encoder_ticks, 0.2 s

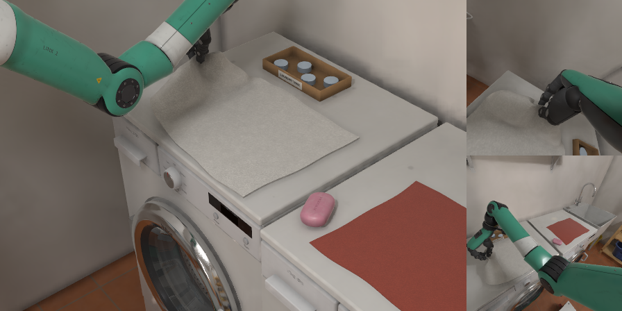R joints -10 38 73 37 -100 -68, 698 242 125, 1 0 -100, 2 100 0, 0, tips 24 50 152, 32 71 155, 5 66 153. Camera -152 -1028 962, 48 64 -60, 79 -62 -4
1930,2483,2878,2467,912,1273,0,24,50,152,32,71,155,5,66,153

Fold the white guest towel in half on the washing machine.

1934,2487,2881,2467,903,1274,0,24,74,142,29,51,147,6,60,150
